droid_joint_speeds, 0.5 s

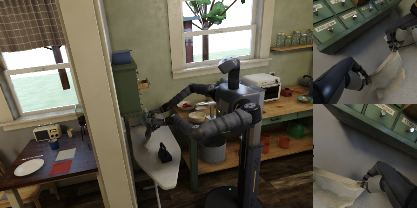R joints 50 79 -69 109 4 -27 99, 597 -386 1041, 54 19 -82, 84 -21 50, 0, tips 15 40 125, 16 54 126, 7 45 63, -10 43 56, -22 42 51. L joints 78 1 -95 84 10 -52 81, 597 -208 1056, 45 -28 -85, -72 46 -53, 0, tips 14 -40 124, 16 -54 126, 6 -44 67, -10 -42 60, -22 -41 54. Torso joints 775. Camera 763 1162 1794, -14 -92 -36, -98 19 -10

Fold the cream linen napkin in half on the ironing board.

[0.03, 0.09, -0.17, 0.06, 0.41, 0.07, -0.38, 1.00, 0.000, 0.000, 0.000, 0.000, 0.000, 0.000, 0.000, 0.000, 0.000, 0.000, 0.000, 0.000, 0.000, 0.000, 0.000, -0.02, -0.01, -0.09, 0.07, 0.30, -0.05, -0.13, 1.00, 0.000, 0.000, 0.000, 0.000, 0.000, 0.000, 0.000, 0.000, 0.000, 0.000, 0.000, 0.000, 0.000, 0.000, 0.000, -0.001]
